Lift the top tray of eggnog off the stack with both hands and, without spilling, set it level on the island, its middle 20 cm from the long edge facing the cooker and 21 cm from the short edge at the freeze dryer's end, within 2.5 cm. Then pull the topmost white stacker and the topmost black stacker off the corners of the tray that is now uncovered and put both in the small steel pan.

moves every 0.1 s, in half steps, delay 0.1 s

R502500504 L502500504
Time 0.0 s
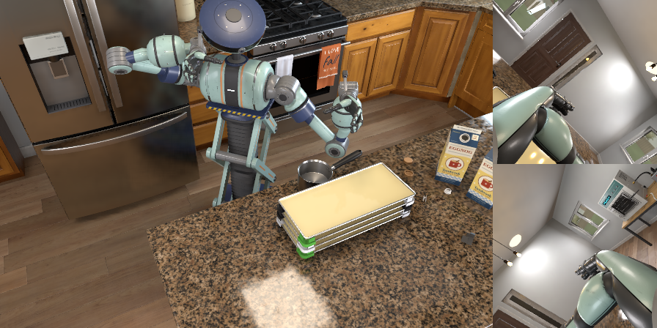C542 R460669569566494425425500434096t515488623i521606624m504606625r487607622e371684625 L575708544426505433433502574096t515512623i521394624m504394625r487393622e596788606

Rm500498500
Ri498500500m500481499r500489501
Ri496500500m500456485r500458494 L502498504
Ri495500500m502444462r502436467
Rm502457456r503447447
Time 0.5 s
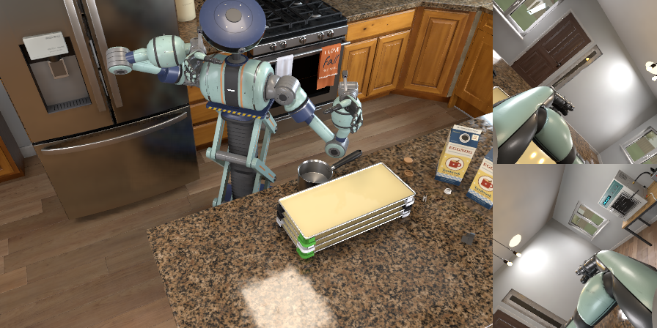C542 R460669569566494425425501434081t515488623i518606624m504563611r488565615e371684624 L575708544426505433433502574096t515512623i521394624m504394625r487393622e596788606

Ri498500500m502481467r502475456
Rr501496477
Rm500499493r500499493
Rm500500496r500500495 Lt504500500i500501500m500501500r500501500
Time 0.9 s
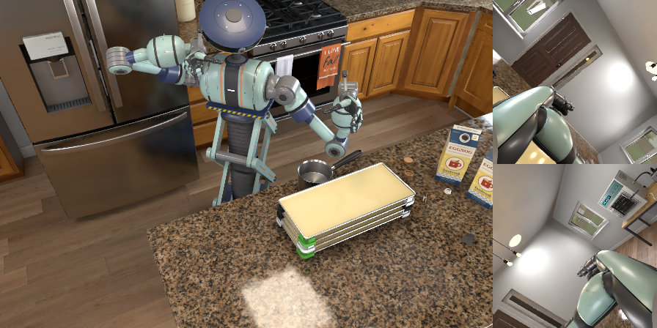C542 R460669569566494425425501434072t515488623i516605624m506544577r490540570e371684624 L575708544426505433433502574096t515512623i521394624m504394625r487393622e596788606

Lt522487500m500515500r500511501
Lt522478501i501515503m500519501r499519503
Lt517476500i501519504m499517501r498519502
Lt510479498i501519503m499514501r499519501
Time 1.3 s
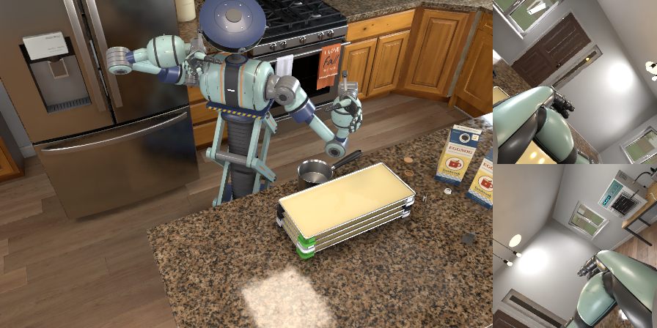C542 R460669569566494425425501434072t515488623i516605624m506544575r490540567e371684624 L575708544426505433433502574077t535497624i522402626m504409626r487407624e596788606

Li500519501m500513501r500519499
Lt505494498i499519499m500513500r501518498
Lt506498499i499516499m501513500r501515498
Lt507500499i499511498m500514499
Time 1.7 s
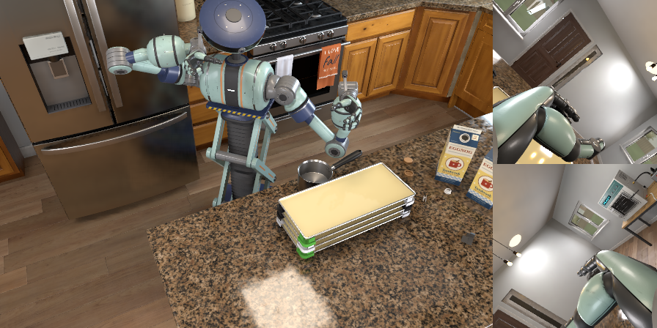C542 R460669569566494425425501434072t515488623i516605624m506544575r490540566e371684624 L575708544426505433433502574038t544481622i521430627m504427627r487432622e596788606

Lt509500498i500507498m500510499
hold
hold
hold
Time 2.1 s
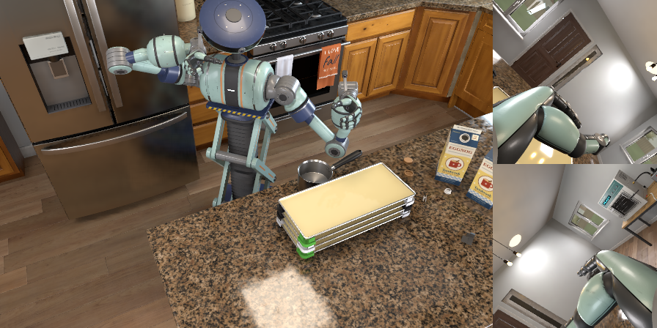C542 R460669569566494425425501434072t515488623i516605624m506544575r490540566e371684624 L575708544426505433433502574030t552481620i521436626m504436626r487436622e596788606

hold
R502492504 L503492503
R502478504e490500496 L503480503e500480497
R502462504e491482495 L502464504e499464499
R502450504e491472495 L502450504e503450497
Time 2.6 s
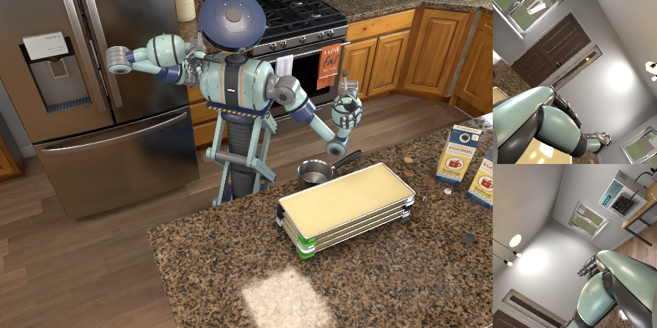C542 R460665569566494425425500434072t515488623i516605624m506544575r490540566e371680625 L575705544426505433433502574030t553481620i521437625m504436626r487436622e597783606

R502448504e491474498 L503448506e507448495
R503450503e491474498 L503450506e505450494
R503456503e491476495 L503456503e500456497
R502460504e490478493 L503460503e497460500
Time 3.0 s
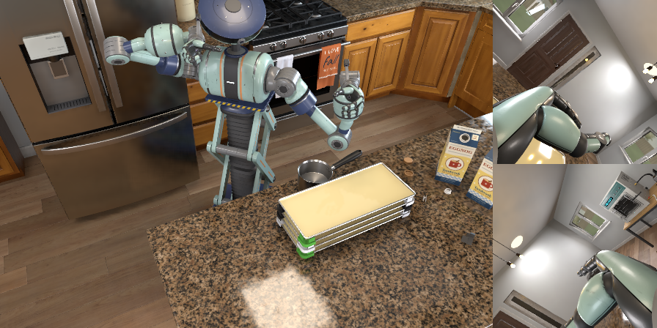C542 R460653569566494425425501434072t515488623i516605624m506544575r490540566e371670625 L575693544426506433433502574030t553481620i521437625m504436626r487436622e598773605

R503468506e488482492 L502470504e490470505
Re490498493 L502484504e489484503
R502496504
hold
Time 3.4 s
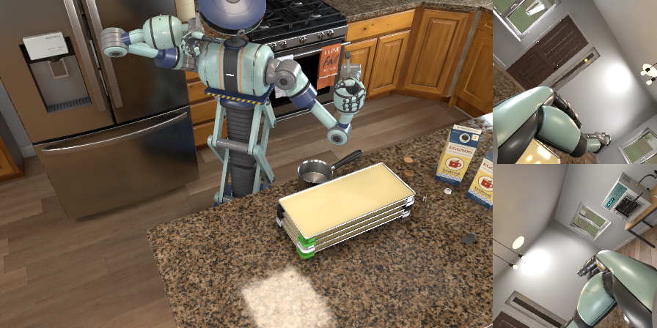C542 R460650569566494425425500434072t515488623i516605624m506544575r490540566e371665625 L575689544426505433433502574030t553481620i521437625m504436626r487436622e596769606

hold
hold
R508500500505500494500t500501500i500499500 L516500503496498496500
R515504492511502488500t500504501i499496501 L529508504490494491500
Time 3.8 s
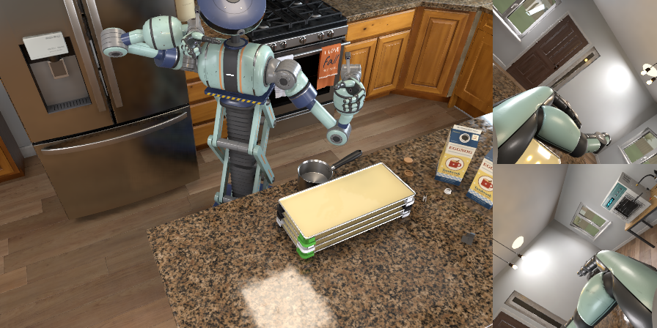C542 R460650569566494425425503434072t515488623i516605624m506544575r490540566e372665624 L576689544426506433433504574030t553481620i521437625m504436626r487436622e595769607

R523510480519502479500t500508501i499493501 L544518502484490488500
R525518472525502472500t500510501i500490501 L559526500478486483500
R528524466529502467500t500511501i500489501 L568532496473482479500
R531526463532502464500t500511500i500489500 L568538496473478479500
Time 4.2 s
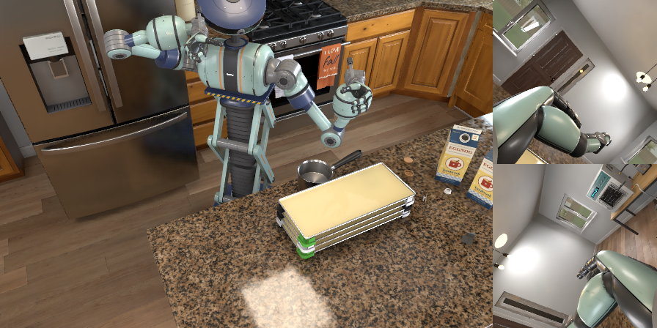C542 R465654562563495423427529438056t515499624i515594625m506544575r490540566e378665615 L588694543434503425427524565030t553481620i521437625m504436626r487436622e585778610

R533528463533502460500t500511500i500490500 L561538495473474479500
R533528463533504460500t500511500i500489500 L556536494474470482500
R533528463535504461500t500511500i500489500 L546534491477468484500
R533526463535504461500t500511500i500489500 L536532490479466487500
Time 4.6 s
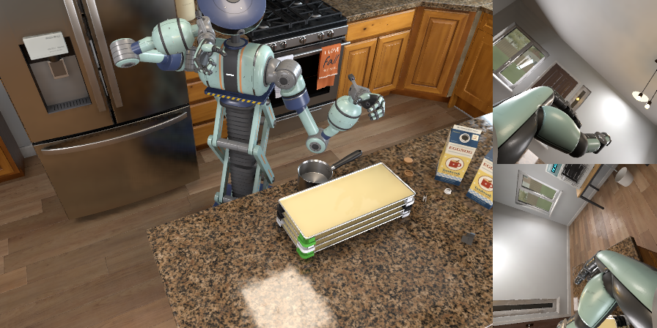C542 R471660554560496420437560450038t515510625i515583625m506544575r490540566e387670605 L600701541449497414421543544030t553481620i521437625m504436626r487436622e569787611

R533526463532506462500t500510500i500489500 L525528487482462490500
R532528464532506462500t500509500i500495500 L516524485485458492500
R531528463533506460500t500507500i500495500 L508520483490458496500e389506443
R531526463532506462500t500503500i500496500 L500514482494458500500
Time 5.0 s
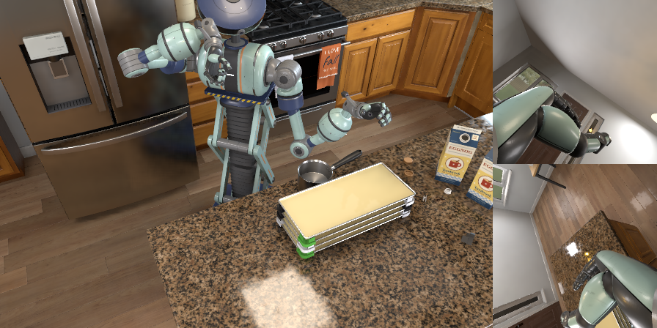C542 R479667544555500417461588474020t515523625i515572626m506544575r490540566e394677597 L606707537480487403416553510030t553481620i521437625m504436626r487436622e549790606

R533526463532506462500t500500499i500498500 L495510476497458503500
R533526463532506462500t501508498i501491498m500500498r500501498 L493506475500458506500e385472434
R533526463532508462500t500501500i500499500m500500499r500501500 L494500473508458510500e393462433
R532526464532508462500t500504500i500495499r500500499 L494494473511458512500e396448425
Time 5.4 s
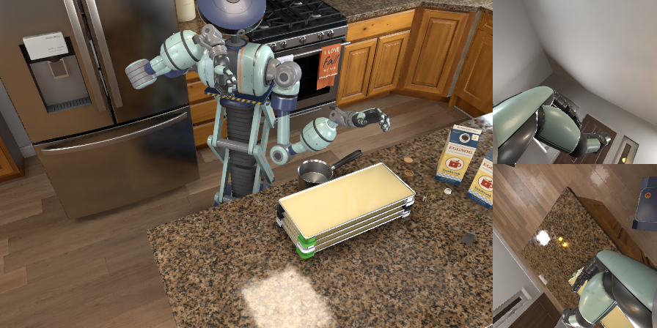C542 R485673536552505415485599496013t516527623i516566625m506544574r490540566e402685591 L606709531508487401415551486030t553481620i521437625m504436626r487436622e527786593

R532526464530508460500t500509498i501490498m500500498r500500498 L499492472514460515500e395432416
R532528464532508459500t499499500i499502500m500500501r500499500 L501490469518464516500e405416414
R533528463530508460500i499505501r500500501e522544485 L507484468522468520500e421406415
R533528463530510460500e512526492 L515482471525470523500e438402420
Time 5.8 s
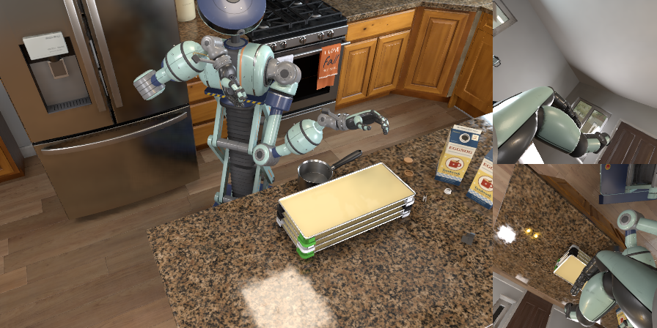C542 R492681526548512413519595523011t515529623i516565625m506544574r490540565e408694587 L607707523539503408416542466030t553481620i521437625m504436626r487436622e510770575

R532526464530510460500e507514495 L523482475528474523500e459406426
R534526466530510460500e506510497 L529480477530478524500e484412431
R532526464530510460500e510510495 L533482478530480527500e508424437
R532526464529512462500e512512495 L537484480531482528500e530436443
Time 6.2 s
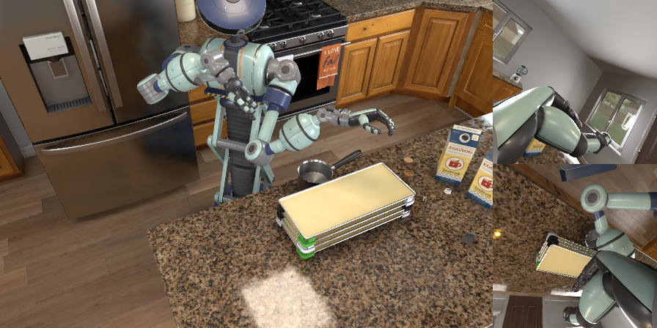C542 R499687517545518413549577541015t515526624i515568625m506544574r490540566e409694586 L612704517551530420415535459030t553481620i521437625m504436626r487436622e509753559

R533528463528512460500e515516495 L541488481533486527500e547448451
R533526463528512460500e518516492 L545490486531488528500e550442453
R532526464529514459500e521518492 L545494489533490529500e542430457
R532526467529514459500e528522490 L542498489533492529500
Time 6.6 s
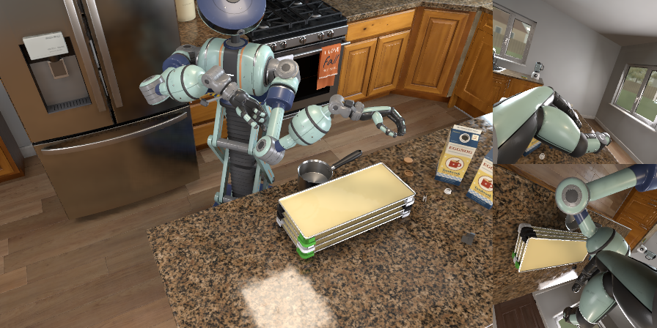C542 R506693509543524413570552549015t515526624i515568625m506544574r490540566e412695585 L620703514549556433413527459030t553481620i521437625m504436626r487436622e521738548

R531528466528514460500e531522490 L541500491530492530500
R531528466528516460500e535522488 L539504492531494531500
R532526464528518460500e535520491 L539506495530496532500
R534528469526518462500e543530488 L537512498529496531500
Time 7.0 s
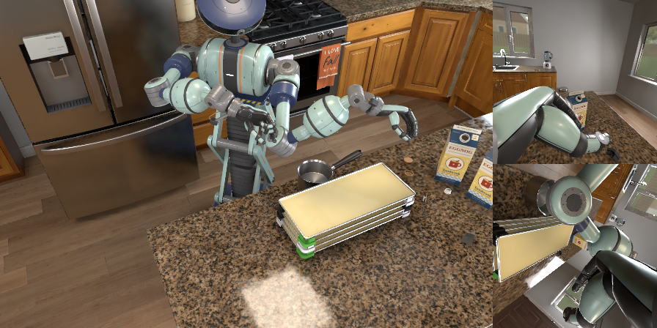C542 R513701499541531414588512546015t515526624i515568625m506544574r490540566e417697584 L629705511534582454410515459030t553481620i521437625m504436626r487436622e531721541

R532526470526518462500e543532491 L533514500529496531500
R532528470526518462500e548530492 L530518503529496531500
R528520472524518465500e551528492 L526518504527496530500
R527520476522518469500e551534495 L520522505526498528500
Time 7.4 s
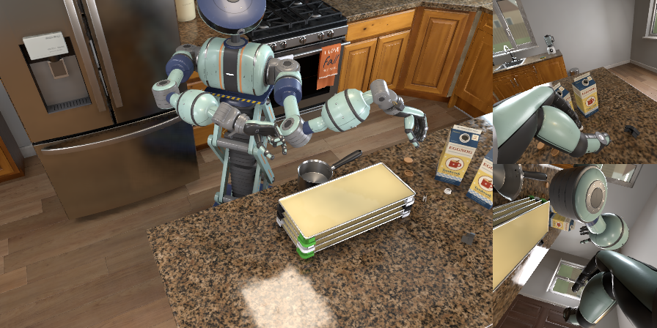C542 R520708491539538416592478533015t515526624i515568625m506544574r490540566e425699583 L635710512514596475409502458030t553481620i521437625m504436626r487436622e543710540

R523516483518514474500e548538495 L517518505520498523500
R518510489514512478500e541540496 L514512505515498516500
R512508495511508485500 L509510505511500512500
R508500500505506491500 L503504503506500508500
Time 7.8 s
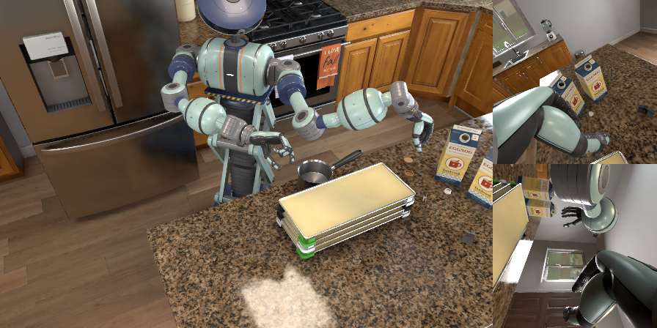C542 R524711487538542417589460521015t515526624i515568625m506544574r490540566e431703582 L637713512502599487410496457030t553481620i521437625m504436626r487436622e552705541

L502502504
R500496508500500500500
R499494510500500500500
hold
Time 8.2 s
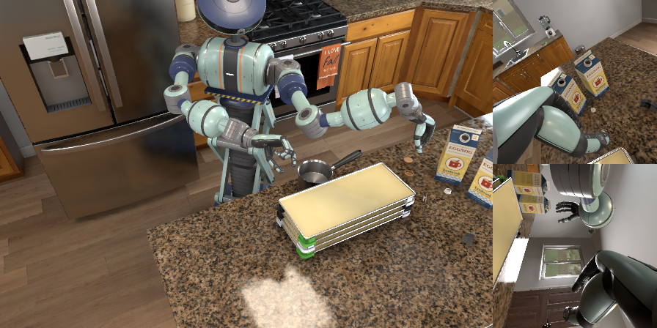C542 R525712486538542418589458519015t515526624i515568625m506544574r490540566e431704582 L637714512499599489410494457030t553481620i521437625m504436626r487436622e552704541

R500494508
hold
hold
R502492510 L500500506
hold
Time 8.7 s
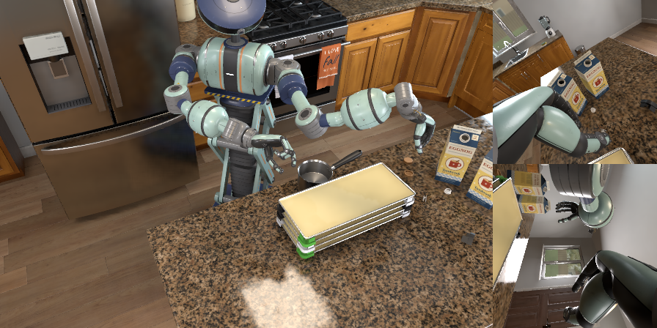C542 R525712486538542418589458519015t515526624i515568625m506544574r490540566e431703582 L637714513499599489410494457030t553481620i521437625m504436626r487436622e552705541

R501494511 L502498504
L502498504
R500494508
hold
R500498508e517522499 L500502503e499504499
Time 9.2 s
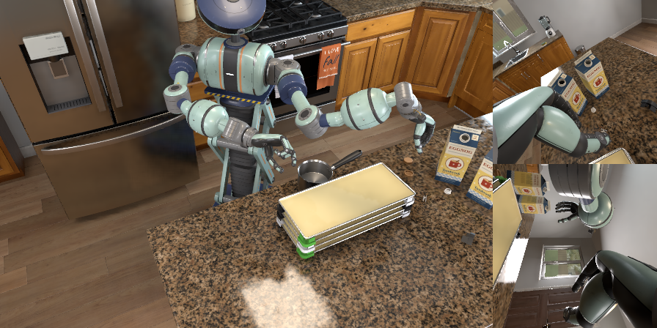C542 R525712486538542418589458519015t515526624i515568625m506544574r490540566e431703582 L637714513499599489410494457030t553481620i521437625m504436626r487436622e552705541

R500506508e517532499 L500510503e497514500
R500520508e517546499 L500524503e499526499
R500534508e517558499 L500536503e497538500
R499540507e516562501 L502544504e497546500
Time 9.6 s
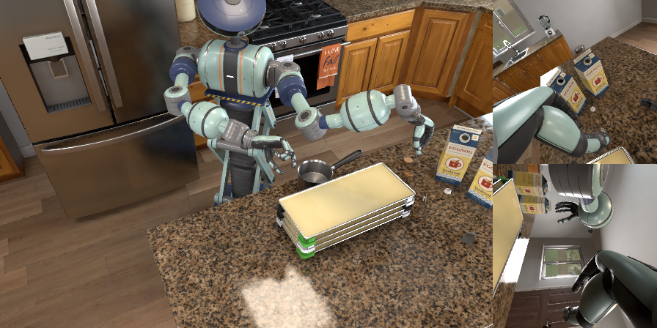C542 R525717486538542418589458519015t515526624i515568625m506544574r490540566e431708582 L637719513499599489410494457030t553481620i521437625m504436626r487436622e552709541

R500552508e514572499 L502554504e497556500
R500546508e517570499 L500550503e497552500
R500542508e517566499 L500546503e497548500
R500536508e517562499 L502542504e499546499
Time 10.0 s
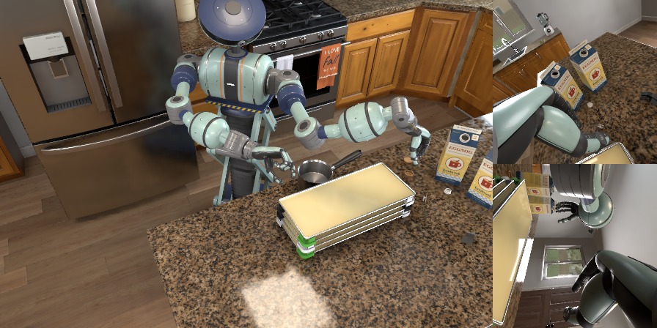C542 R525727486538542418589458519015t515526624i515568625m506544574r490540566e431719582 L637729513499599489410494457030t553481620i521437625m504436626r487436622e552721541

R500534508e517560499 L502540504e499542499
R500530508e516554501 L502532504e499534501
R500534508e516556501 L500536503e497540500
R499538507e516562501 L500542503e497546500
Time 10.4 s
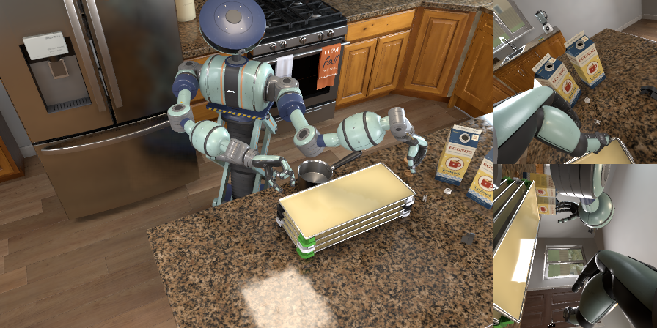C542 R525736486538542418589458519015t515526624i515568625m506544574r490540566e431728582 L637738513499599489410494457030t553481620i521437625m504436626r487436622e552729541

R499538507e516562501 L500542503e499548499
R500536508e516562501 L500540503e499546499
R500538508e516562501 L502542504e497546500
R500536508e516560501 L502540504e499544499
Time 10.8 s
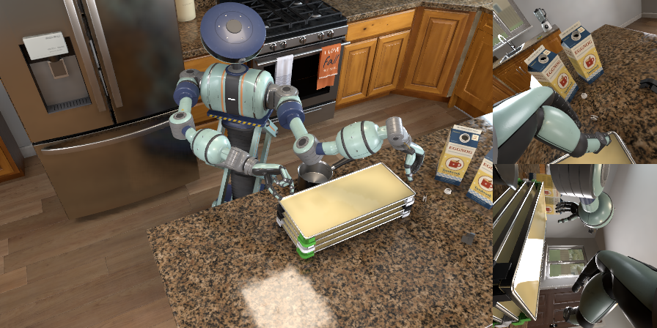C542 R525747486538542418589458519015t515526624i515568625m506544574r490540566e431738582 L637749513499599489410494457030t553481620i521437625m504436626r487436622e552739541

R500526508e517552499 L500530503e500538500
R500514508e514540499 L500516503
hold
R500494508
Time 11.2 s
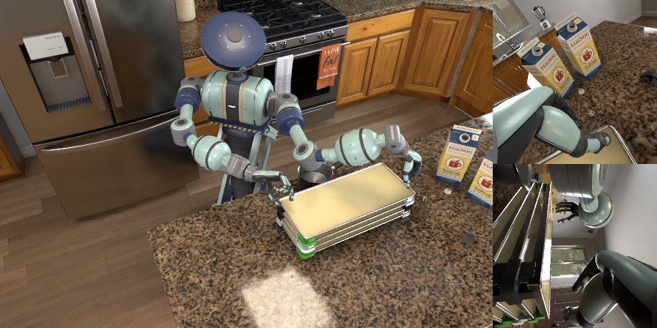C542 R525751486538542418589458519015t515526624i515568625m506544574r490540566e432743582 L637753513499599489410495457030t553481620i521437625m504436626r487436622e553744541

hold
hold
Li500503500m500501500r500503500
Li500511498m501516493r501513497
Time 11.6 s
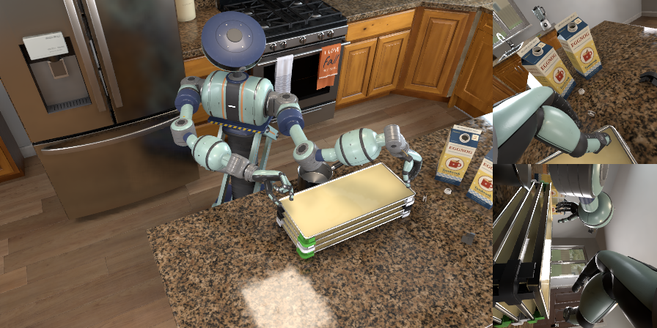C542 R525751486538542418589458519015t515526624i515568625m506544574r490540566e432743582 L637753513499599489410494457029t553481620i521437625m504437626r487436622e552744541

Li500511498r501513497
Li499510498m501514494r501510497
Lm500505497
hold
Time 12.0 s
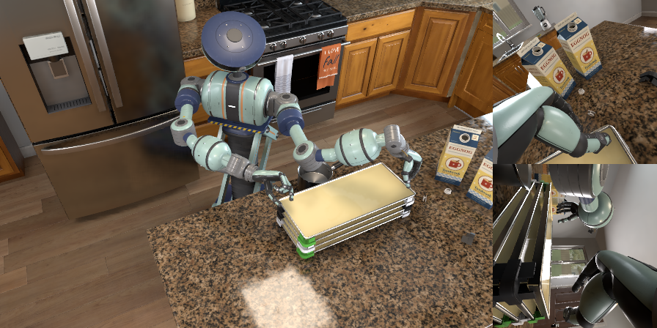C542 R525751486538542418589458519015t515526624i515568625m506544574r490540566e432743582 L637753513499599489410494457016t553481620i521448624m505452619r488449619e552744541

Li500501499
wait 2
R502500507 L507502507
R502504507 L515504508
R502508507 L520508507
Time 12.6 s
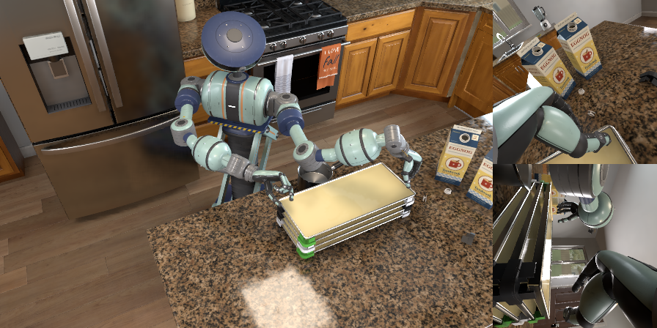C542 R525752486538542418589458519015t515526624i515568625m506544574r490540566e432744582 L638754513499599489410494457014t553481620i521450622m504453618r488449619e553744541

R502512507 L519510509
R503518508 L512518508
R503520508 L504526504
R503522506 L500530503
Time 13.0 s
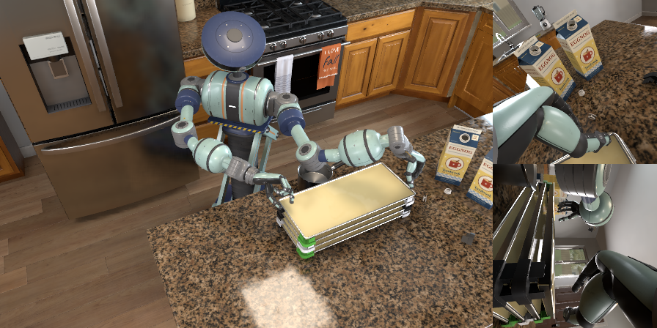C542 R526756486538542418589458519015t515526624i515568625m506544574r490540566e432747582 L641758514499599489410494457014t553481620i521450622m504453618r488449619e555746541

R500522506 L500530503
R500520508 L500526503
R499516507 L499520501
R499512507 L496512502
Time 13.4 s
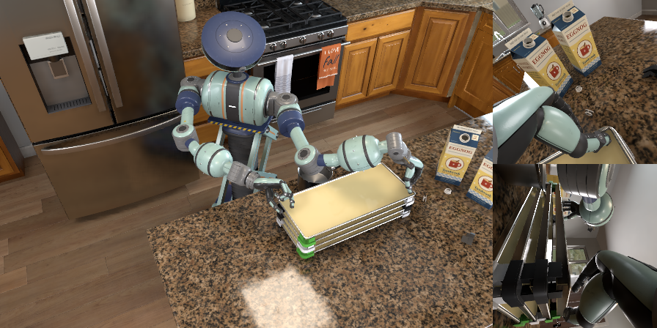C542 R526761486538542418589458519015t515526624i515568625m506544574r490540566e433751582 L641763514499599489410495457014t553481620i521450622m504453618r488449619e554751541

R499508507e513514501 L494504500
R499504507e514512499 L493502499t500501500
R500500506 L493502499t503504500
L496500499t503505500
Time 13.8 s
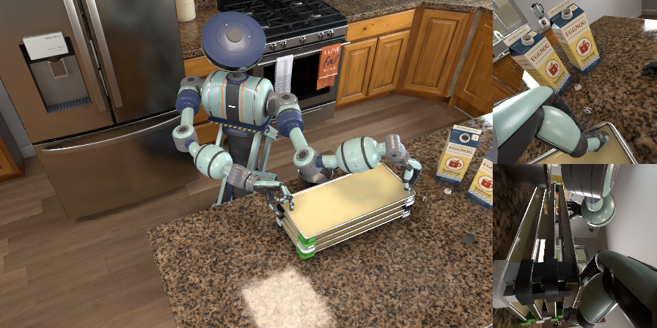C542 R526764486538542418589457519015t515526624i515568625m506544574r490540566e432751582 L640764514499599488410494457014t554481619i521450622m504453618r488449619e552751541

L497500500
Lt503505499
Lt503505499
hold
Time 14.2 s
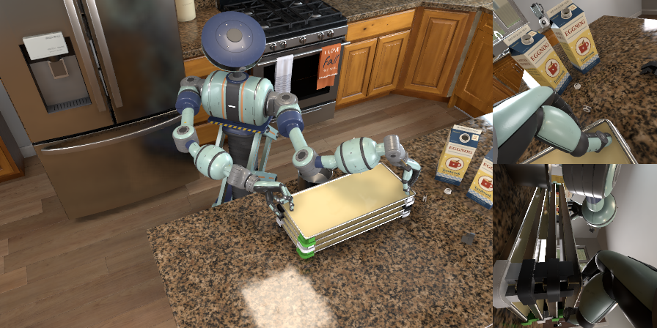C542 R526764486538542418589458519015t515526624i515568625m506544574r490540566e433752582 L639764513499599489410494457018t556485620i521450622m504453618r488449619e552751541

Lt503502499
Lt502499500
Lt502496500
Lt502494500
